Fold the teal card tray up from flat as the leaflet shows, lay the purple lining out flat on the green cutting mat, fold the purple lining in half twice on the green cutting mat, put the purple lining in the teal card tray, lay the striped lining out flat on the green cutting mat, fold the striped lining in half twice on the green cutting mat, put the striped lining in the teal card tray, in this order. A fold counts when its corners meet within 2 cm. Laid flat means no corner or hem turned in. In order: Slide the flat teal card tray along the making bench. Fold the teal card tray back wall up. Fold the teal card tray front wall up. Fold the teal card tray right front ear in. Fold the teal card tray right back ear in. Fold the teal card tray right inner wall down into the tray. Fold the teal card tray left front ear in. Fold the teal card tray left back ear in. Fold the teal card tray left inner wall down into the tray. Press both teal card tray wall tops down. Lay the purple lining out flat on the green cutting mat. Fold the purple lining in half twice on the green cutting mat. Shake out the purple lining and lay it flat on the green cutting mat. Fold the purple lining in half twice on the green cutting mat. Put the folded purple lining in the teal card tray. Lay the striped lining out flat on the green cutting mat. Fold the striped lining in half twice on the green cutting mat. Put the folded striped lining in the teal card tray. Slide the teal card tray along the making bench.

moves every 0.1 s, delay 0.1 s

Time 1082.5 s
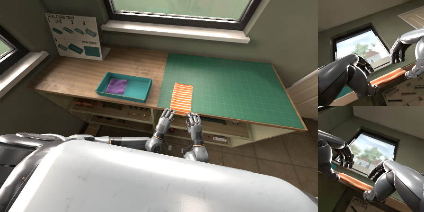C560 R547657315481535592507407537039t517519623i526575625m506575624r485575621e554614191 L521656320547536580494592462040t516481623i526425625m506425625r485425621e421616267 E510560

R500501499500500500500
L500500500500500500500
hold
hold
R500500502e506501501 L500500502
R500500503 L500501504
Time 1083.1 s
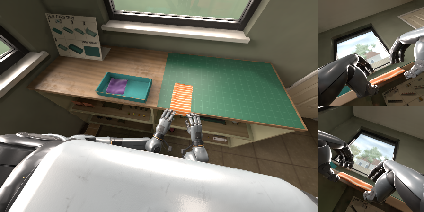C560 R547658315481535592507407537039t517519623i526575625m506575624r485575621e554615191 L521657319548535581494593463040t516481623i526425625m506425625r485425621e422617267 E510560

R500500504e507502504 L500502505
R500501505 L501501505
R501501506 L500501505
R501501505e505502505 L500502506
R500501505 L500502506
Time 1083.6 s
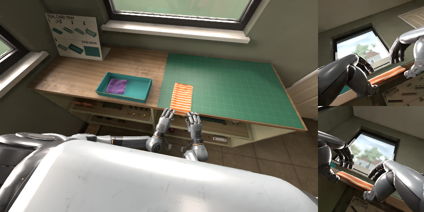C560 R547658318481535592507407537039t517519623i526575625m506575624r485575621e558616193 L522658322547535581494593463040t516481623i526425625m506425625r485425621e423617268 E510560

R500501505 L501501505
R500501505 L500501505
R500501505e505502504 L500502506
R500501505 L500502506
R501501506 L501501505
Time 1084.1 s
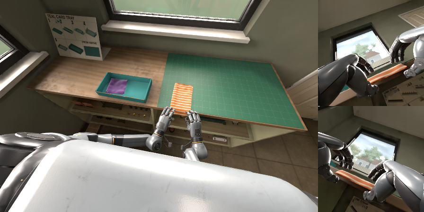C560 R547659320481535592507407537039t517519623i526575625m506575624r485575621e559617195 L522658325547535581494593463040t516481623i526425625m506425625r485425621e424616269 E510560

R501501505 L501501505
R501500505e505502504 L501501505
R501499506 L501501506
R501499506 L501500506
R501500505e506501504 L501499505
